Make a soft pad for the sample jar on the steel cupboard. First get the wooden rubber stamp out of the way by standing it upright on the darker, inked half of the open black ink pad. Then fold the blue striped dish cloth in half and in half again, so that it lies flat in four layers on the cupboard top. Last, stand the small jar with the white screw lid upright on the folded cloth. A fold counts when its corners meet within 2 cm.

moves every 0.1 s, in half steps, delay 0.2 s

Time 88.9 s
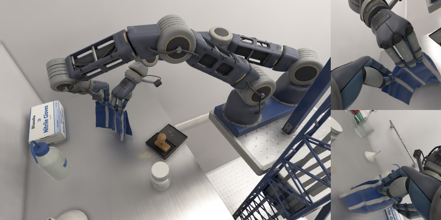C545 R455621370468593480452466419000t512531605i518543606m503544606r490539602e553591437 L439621380500600500464500407000t514469604i516456606m503459605r489462603e505556370

R523538532495498496500 L522538531512504494500
R528538536492498497500 L522538534515506493500
R529538539492498497500 L526534536515506493500
R527534537495496496500 L528532536514504495500
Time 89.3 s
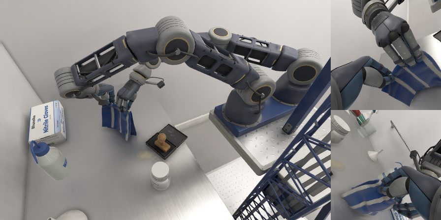C545 R459628375470593477452465420000t512531605i518543606m503544606r490539602e555594444 L442628386504600507462508408000t514469604i516456606m503459605r489462603e504556370

R524530535495496496500 L525528531511504496500
R520524530497498498500 L519522524508502496500
R513512517 L512512514
L505502504502500501500
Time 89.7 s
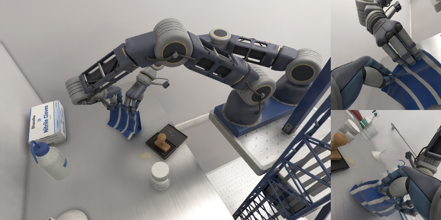C545 R464636383473592472453462420000t512531605i518543606m503544606r490539602e558599454 L447635393508598516460518410000t514469604i516456606m503459605r489462603e503558370

L503498500
hold
hold
R512512514497500500500 L512514514503502500500
R525526531494498501500 L520530530504502498500
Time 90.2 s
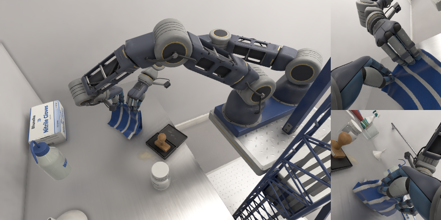C545 R465637385473592472453462420000t512531605i518543606m503544606r490539602e559600457 L448636395508598517460519410000t514469604i516456606m503459605r489462603e503558370

R529534541490498500500 L526536539505504496500
R529534541490498500500e530554544 L526536539507504498500e495508506
R528536543490498500500 L528536540510504497500e491512513
R526536542488496499500 L529534541510504497500
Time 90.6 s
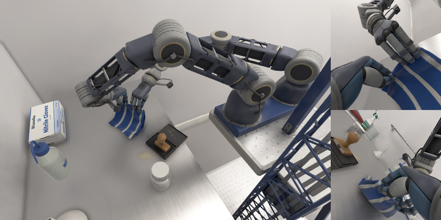C545 R469642390473591468454459422000t512531605i518543606m503544606r490539602e563606463 L451642400510598519459522412000t514469604i516456606m503459605r489462603e502559371

R525534541488496499500 L525536541507504498500
R524532538490498500500 L520536537507504498500
R522526531 L517528530
R518520523497498500500 L515520521503500500500
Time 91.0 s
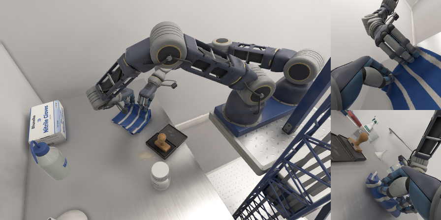C545 R475651400475588459455452425000t512531605i518543606m503544606r490539602e571620472 L457651411513596525456529415000t514469604i516456606m503459605r489462603e499563374

R512510511497498500500 L509510512
hold
hold
hold
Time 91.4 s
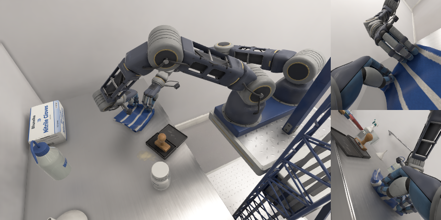C545 R477655404474586457456450426000t512531605i518543606m503544606r490539602e574624474 L460655415514595527456531416000t514469604i516456606m503459605r489462603e499565374

hold
hold
L501496498
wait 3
Rt502513495i499493497m500496498r500502500 Lt500489496i501508497m500502499r500498500
Rt501503498i499503499m500505499r500507500 L501496498t499499498i501498499m500493500r499491501
Rt501491500i500513500m500514500r499519500 Lt498510500i501487500m500486500r498479502
Rt501486500i500517500m501512499r499522501 Lt498514501i500483500m500484500r500480500
